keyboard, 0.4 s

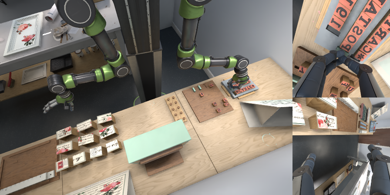R -623 716 306, -67 65 -36, -57 -76 -31, 126, tips 0 -75 146, 12 74 147, -12 74 147. L 559 895 513, -2 100 2, 72 3 -70, 0, tips 0 2 142, 12 0 144, -12 0 145. Base. Camera 1799, -9 89 45, 100 10 0

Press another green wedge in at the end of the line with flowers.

R> a1 L> a61 r4 w7 e3 z30 thumb 0 41 15 index 0 -37 10 middle 0 -41 11
